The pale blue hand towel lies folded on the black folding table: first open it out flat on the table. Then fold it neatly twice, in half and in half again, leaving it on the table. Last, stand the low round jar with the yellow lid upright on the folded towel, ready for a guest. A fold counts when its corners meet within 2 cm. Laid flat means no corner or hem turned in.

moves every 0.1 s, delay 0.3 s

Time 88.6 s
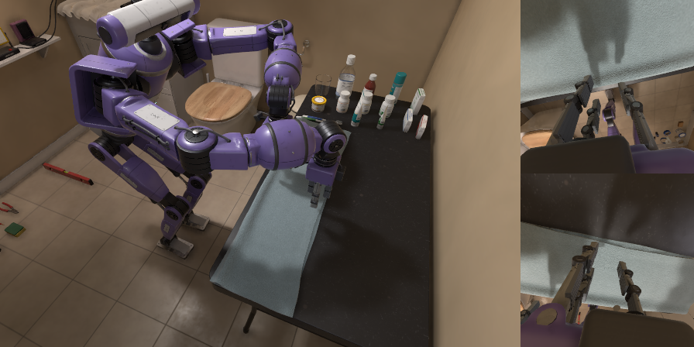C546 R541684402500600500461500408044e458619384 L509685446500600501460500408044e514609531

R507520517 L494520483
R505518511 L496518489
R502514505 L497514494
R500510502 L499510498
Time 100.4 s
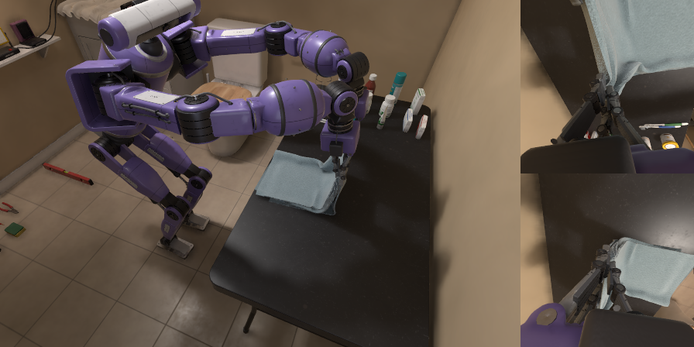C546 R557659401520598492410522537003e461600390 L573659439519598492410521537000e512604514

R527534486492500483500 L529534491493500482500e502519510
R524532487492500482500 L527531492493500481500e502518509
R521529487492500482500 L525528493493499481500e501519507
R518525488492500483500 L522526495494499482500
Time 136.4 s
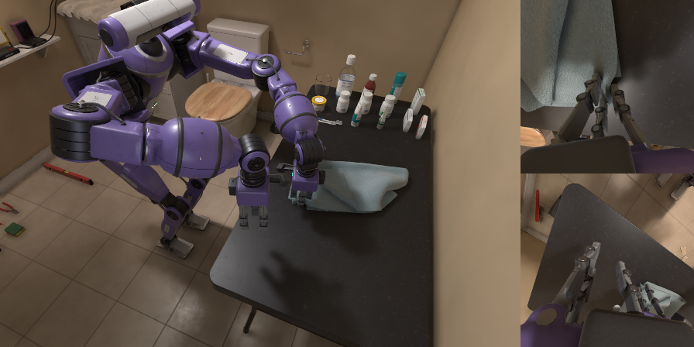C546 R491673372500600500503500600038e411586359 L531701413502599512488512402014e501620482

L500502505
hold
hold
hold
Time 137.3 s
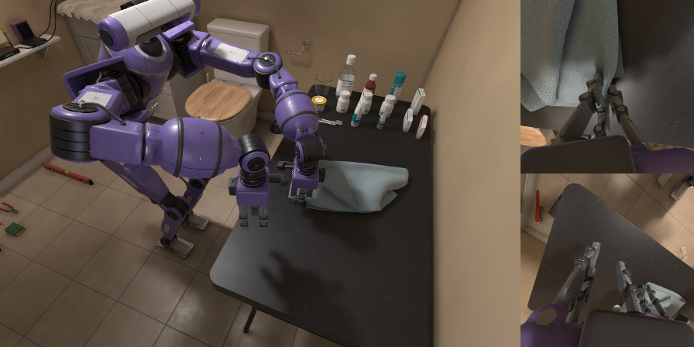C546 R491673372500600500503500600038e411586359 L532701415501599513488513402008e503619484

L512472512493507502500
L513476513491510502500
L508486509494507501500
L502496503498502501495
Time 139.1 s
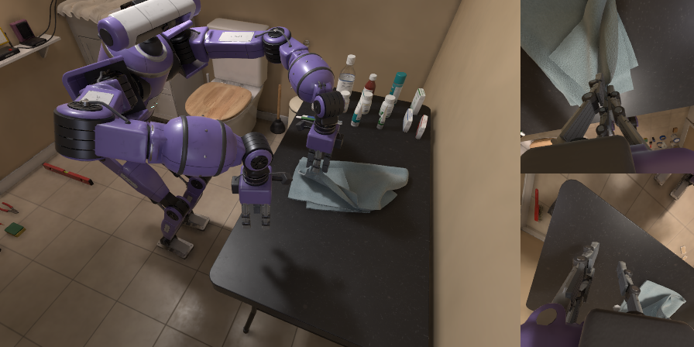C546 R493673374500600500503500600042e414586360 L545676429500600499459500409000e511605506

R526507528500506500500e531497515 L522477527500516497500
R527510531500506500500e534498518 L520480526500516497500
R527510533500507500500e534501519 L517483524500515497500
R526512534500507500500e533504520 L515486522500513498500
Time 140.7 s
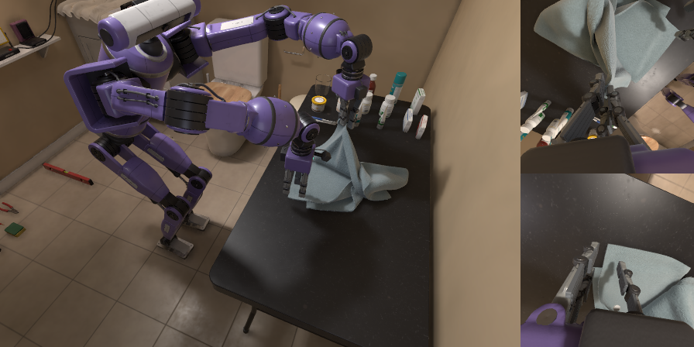C546 R526689417499600500528501596042e456592386 L569653461507600497410505456000e512596528

R504533510501494499500
R503530508
R502516503
R500509500
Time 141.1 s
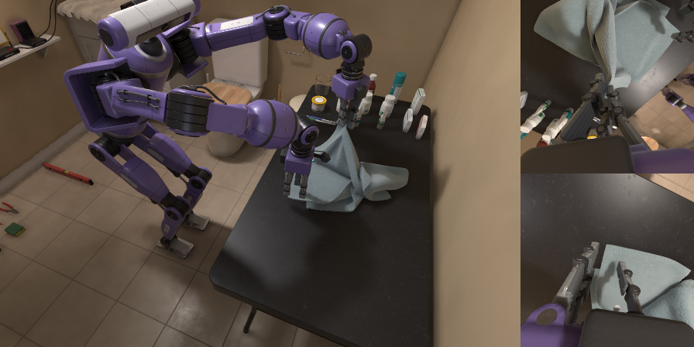C546 R526694418500600501525499597042e457594387 L569653461507600497410505456000e512596528

R499508500500500499493
R500505502
R501502503500500500490
R501501504
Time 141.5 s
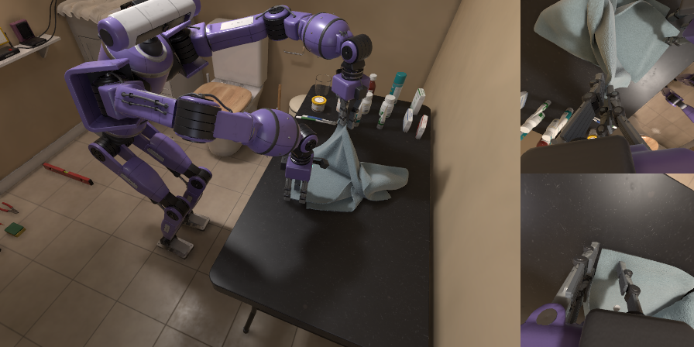C546 R527701420500600501523499597042e459599388 L569653461507600497410505456000e512596528

R500501503500500500490
R501501504500500500490
R501501504500500500490
R501501504
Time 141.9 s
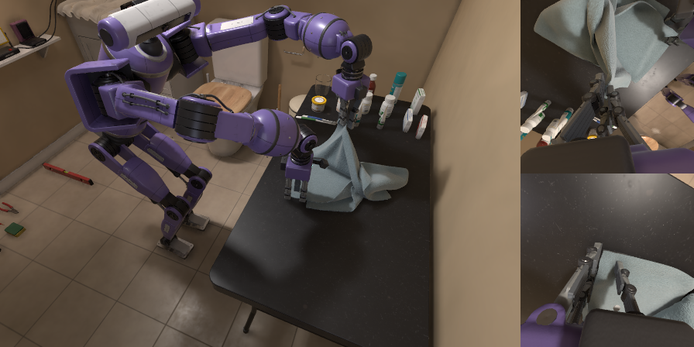C546 R527702421501600501523499597030e460600389 L569653461507600497410505456000e512596528

R501502504500500500492
R501502504
R501502504
R501502504500500500495
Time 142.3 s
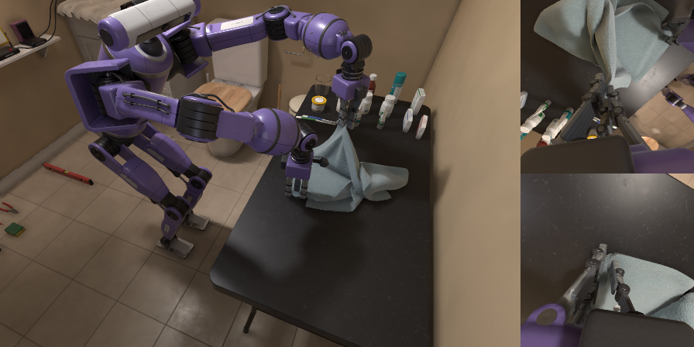C546 R528702423501600501523499597013e461600389 L569653461507600497410505456000e512596528

R501502504
hold
hold
R500502500
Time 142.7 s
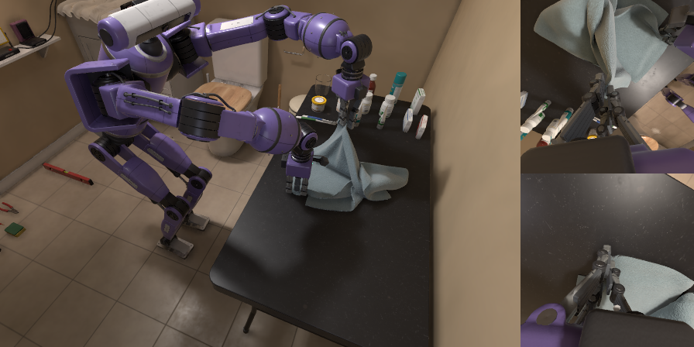C546 R528703425501600501523499597000e462601391 L569653461507600497410505456000e512596528

R500500500
R501491500
R502480499500499501500e497487501
R503470498500498500500
R504466497500496500500
R504465495500491500500
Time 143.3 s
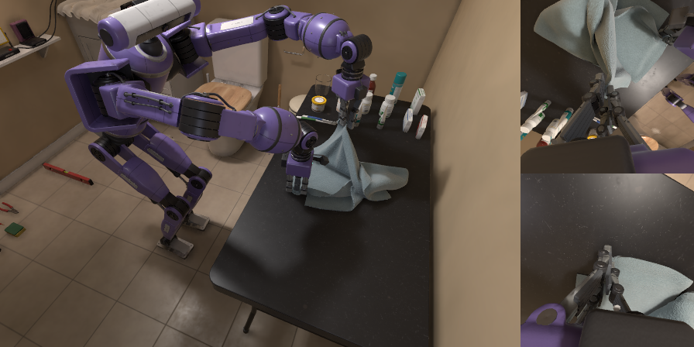C546 R528701425501600501523499597000e461600391 L569653461507600497410505456000e512596528

R505467495500487500500
R504480496499491500500
hold
R500501500
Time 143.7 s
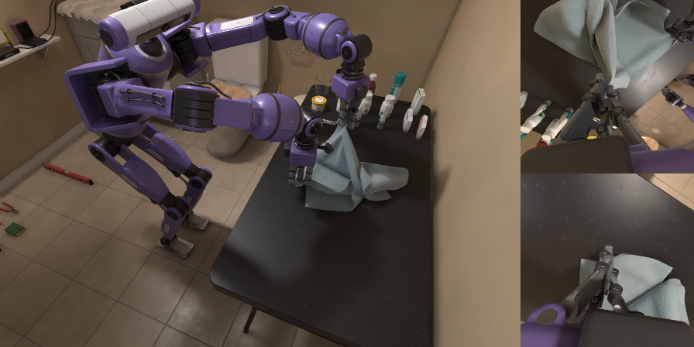C546 R530687424501600501515499599000e459593390 L569653461507600497410505456000e512596528

hold
hold
hold
hold
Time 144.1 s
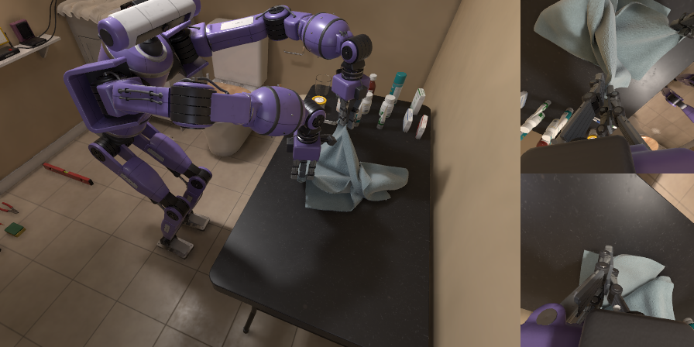C546 R531682423501600500507500600000e458591390 L569653461507600497410505456000e512596528

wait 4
R497481491500494499500 L501488501499503499500
R494461482499489498500 L502477503499505497500
R494453478498487497500e477476486 L502472504499506495500
R494456479498487497500e478478488 L502473504498506495500
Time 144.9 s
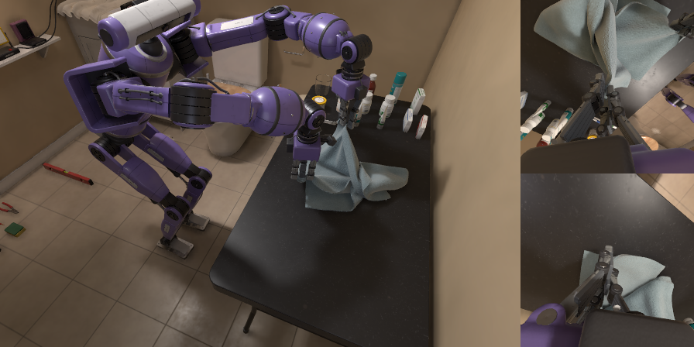C546 R531681422501600500506500600000e458591390 L569652461507600497410505457000e512596528

R496457477497487497500 L505474506498506495500
R497458475497487497500 L506474506499507495500
R496458474497488497500 L505473506500507495500e495487507
R496459473497488496500 L505473507499506494500e496486508
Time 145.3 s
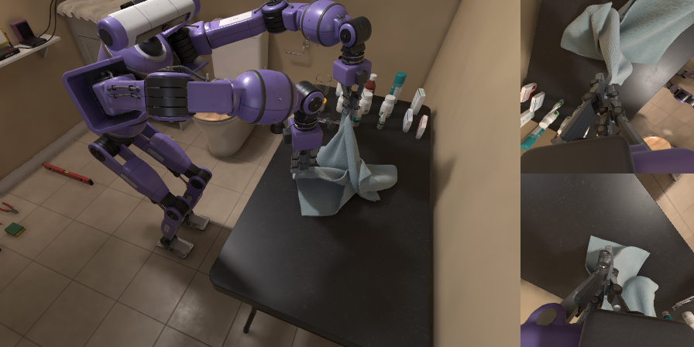C546 R528661413506600498486503599000e449582384 L571640463514599494407510464000e511592531

R497459472496488496500 L507473507499506494500
R497461471496488496500 L508473509499507494500
R497463470496488496500 L508474509500507493500
R497462469495488496500 L508473509500507493500
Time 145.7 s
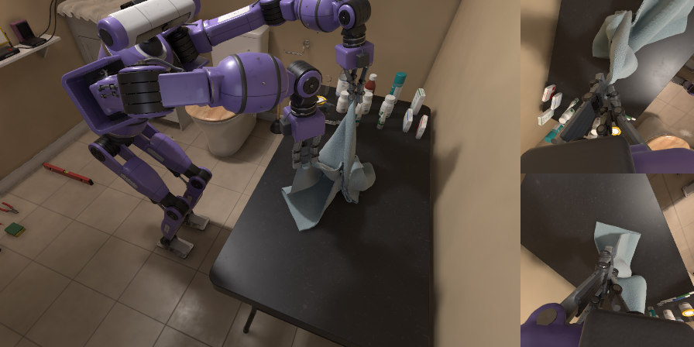C546 R527643401513599495468509594000e440576379 L573628466521597491405518473000e509586535

R499463467495488496500e485491496 L509472509500507493500
R501464466495488496500e488497495 L511473510500507493500
R501466465494489495500e491502493 L513474511500507493500
R502468463494490495500 L514474512501507493500
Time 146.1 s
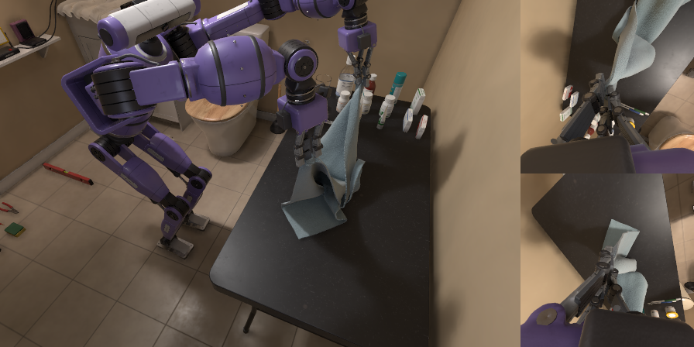C546 R526626387521598492451517586000e432573374 L577616469530595488405528484000e507583539

R503469463493490495500 L515474512501507493500
R505469463492490494500 L515474513501507493500e495491503
R506470462492490493500 L517476514501507492500e495491504
R506470461492490493500 L518476513501507491500
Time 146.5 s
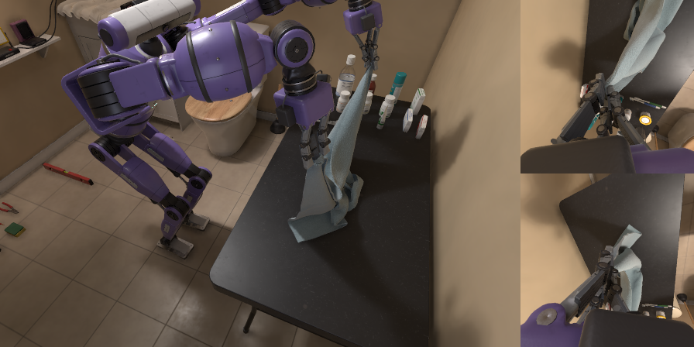C546 R527611371529595488439528574000e427572372 L583605475538591485408538494000e505579541

R507472460492491492500 L518476513501507491500
R509474459491491492500 L519476514500507490500
R509475459491491491500 L521479516500507489500
R510476460490492489500 L522481516500507488500
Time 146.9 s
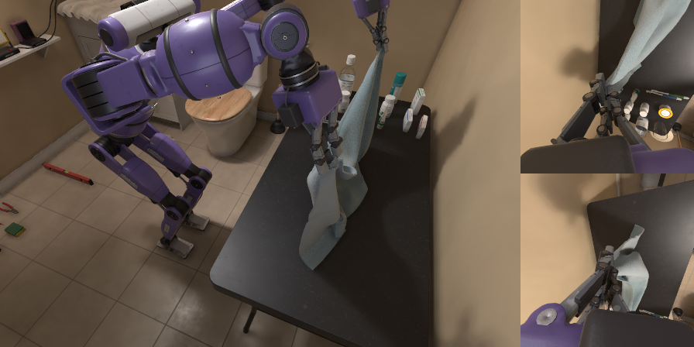C546 R529597354541590483432542560000e425571372 L590594480547586481413548505000e504576542

R510478460489493488500 L523483515500506487500
R511481462489494488500 L523484514500506485500
R512484465488495487500 L523486514499505484500
R513485468488496485500 L523488513499505483500
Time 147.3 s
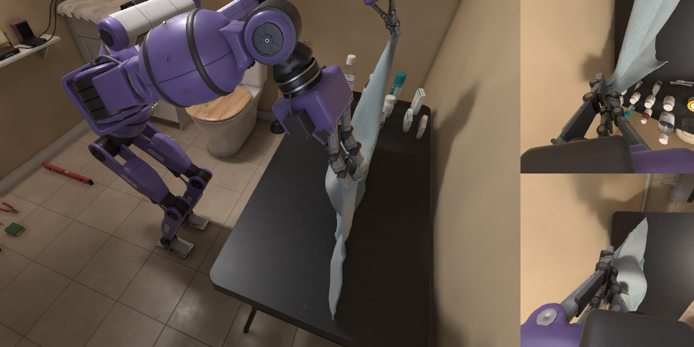C546 R534586336556580478433559544000e426572371 L600585487558578476423562514000e503576545

R512487470488496485500 L524491513499504483500
R511490473489497486500 L522492512498504484500e497508520
R507495483493498491500 L513496507499502490500
hold
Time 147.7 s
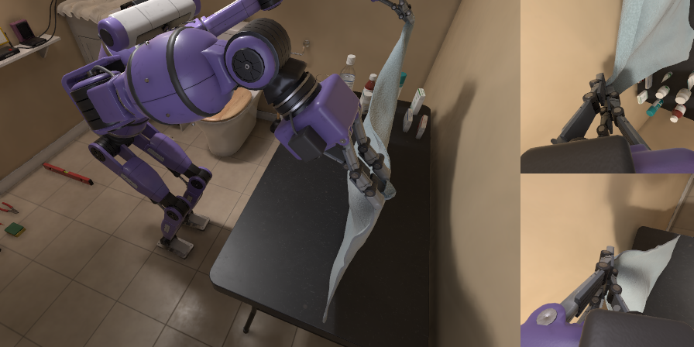C546 R539579320572563471443578528000e424575369 L610579493573562470441579519000e503579552

R500499500 L499499501500500499500
hold
L500500501
hold
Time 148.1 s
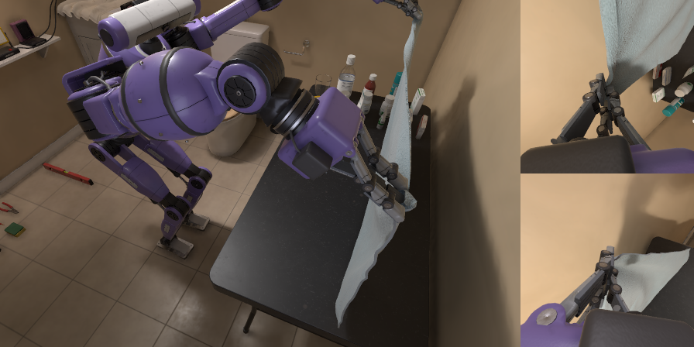C546 R541577314579553468451585519000e422578366 L615577496579552468451585519000e502581557

hold
hold
hold
hold
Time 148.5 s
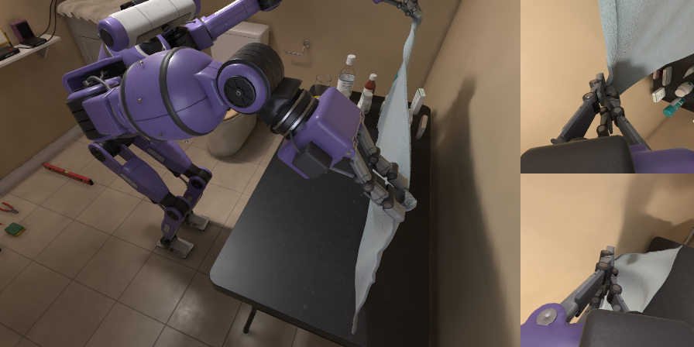C546 R541577314579552468451585519000e422579366 L615577496579552468452585519000e502581558

hold
hold
hold
hold
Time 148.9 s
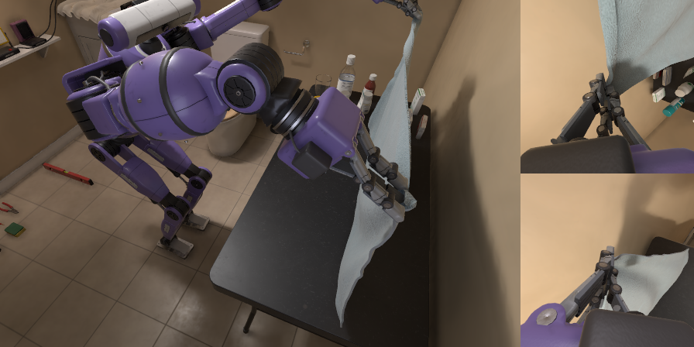C546 R541577315579552468451585519000e422579366 L615577496579552468452585519000e502581558

hold
hold
hold
hold
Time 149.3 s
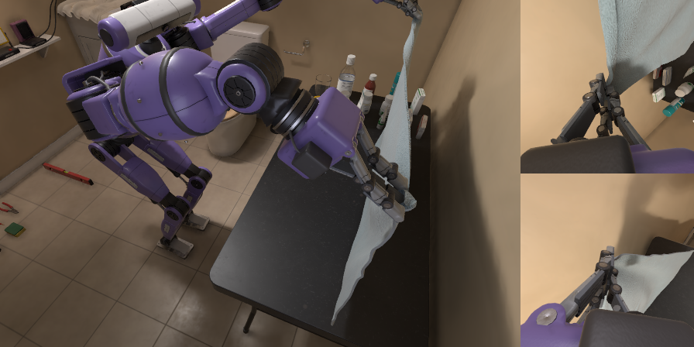C546 R541577314579552468451585519000e422579366 L615577496579552468452585519000e502581558

hold
hold
hold
hold
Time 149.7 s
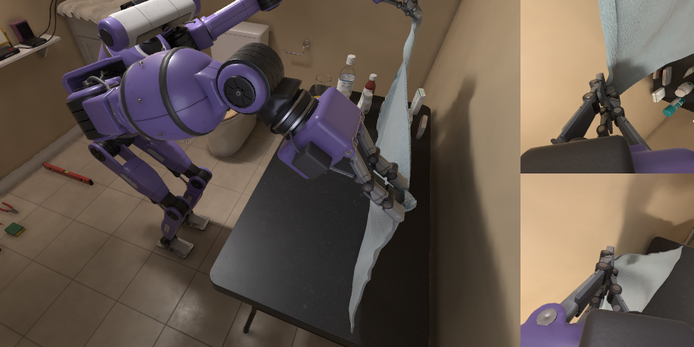C546 R541577314579552468451585519000e422579366 L615577496579552468452585519000e502581558

hold
hold
hold
hold
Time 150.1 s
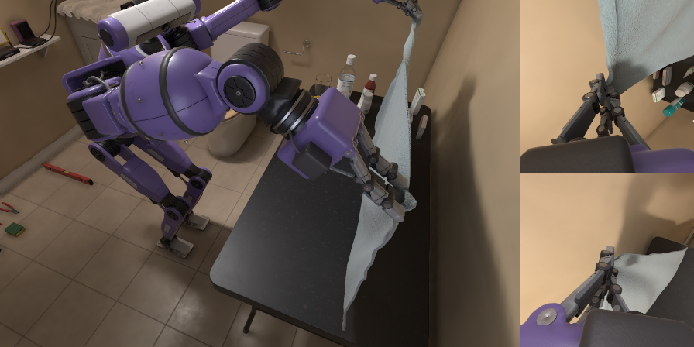C546 R541577314579552468451585519000e422579366 L615577496579552468452585519000e502581558

hold
hold
hold
hold
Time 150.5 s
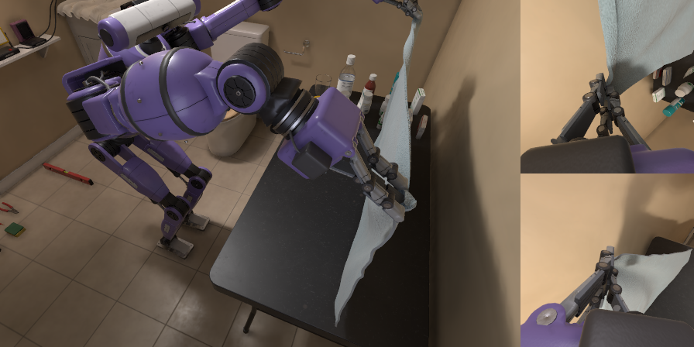C546 R541577314579552468451585519000e422579366 L615577496579552468452585519000e502581558

hold
hold
hold
hold
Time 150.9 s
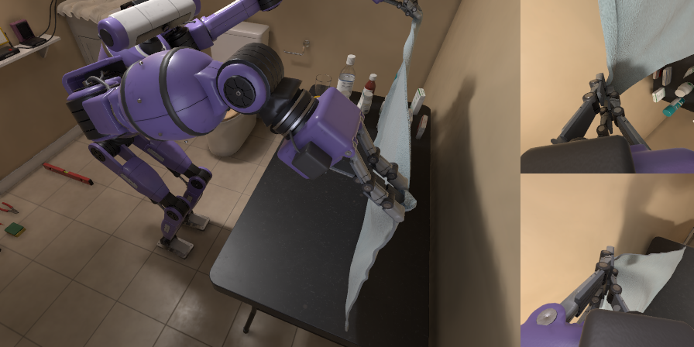C546 R541577314579552468451585519000e422579366 L615577496579552468452585519000e502581558

hold
hold
hold
hold
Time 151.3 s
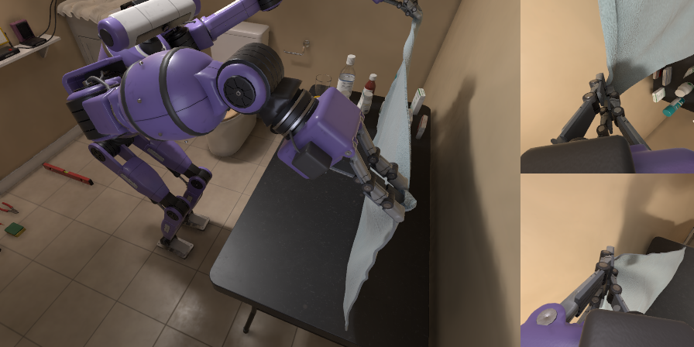C546 R541577315579552468451585519000e422579366 L615577496579552468452585519000e502581558

hold
hold
hold
hold
